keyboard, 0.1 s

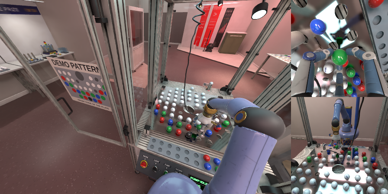R 416 655 436, 0 100 0, -99 0 -17, 38, tips 0 -26 146, 23 14 145, -24 14 146. Base. Head 20 39. Camera 778, 0 63 78, 100 0 0

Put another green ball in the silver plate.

> d4 f11 w3 x15
